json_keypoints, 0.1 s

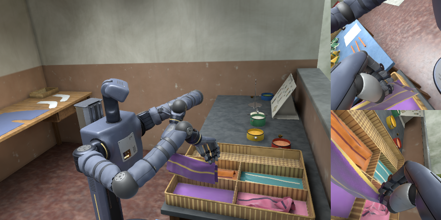R 547 48 1003, 42 1 -91, 1 100 1, 0, tips 15 36 123, 21 48 125, 4 46 125, -13 47 122, -28 49 110. L 334 38 1006, 0 -2 -100, 3 100 -2, 0, tips 15 -35 123, 21 -48 124, 4 -46 125, -13 -47 122, -27 -49 109. Base. Camera 937 -907 1630, -50 79 -34, 86 51 -8
{"right": {"points": [496.6, 47.6, 1111.7, 546.4, 38.3, 1002.5, 546.6, 58.3, 1002.7], "thumb": [15.4, 35.7, 123.2], "index": [20.8, 47.9, 124.7], "middle": [4.3, 45.5, 125.1], "ring": [-12.6, 46.7, 121.6], "little": [-27.5, 49.3, 109.6]}, "left": {"points": [334.2, 40.5, 1125.8, 333.9, 48.4, 1005.6, 333.4, 28.4, 1006.0], "thumb": [15.3, -35.1, 123.4], "index": [21.4, -48.3, 124.5], "middle": [3.5, -46.4, 124.9], "ring": [-12.8, -47.4, 121.6], "little": [-27.2, -48.6, 109.2]}, "base": [0.0, 0.0, 0.000]}

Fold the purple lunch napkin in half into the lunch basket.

{"right": {"points": [496.6, 47.1, 1111.6, 546.6, 37.9, 1002.4, 546.8, 57.9, 1002.7], "thumb": [15.8, 45.1, 120.1], "index": [20.0, 41.1, 121.9], "middle": [4.5, 43.4, 123.2], "little": [-27.2, 50.1, 109.5]}, "left": {"points": [334.0, 40.0, 1125.9, 333.7, 48.0, 1005.7, 333.2, 28.0, 1006.1], "thumb": [16.8, -44.4, 120.4], "index": [20.3, -42.6, 122.4], "middle": [4.2, -42.7, 122.9], "ring": [-12.7, -47.9, 121.2], "little": [-28.0, -49.5, 109.1]}, "base": [0.0, 0.0, 0.061]}
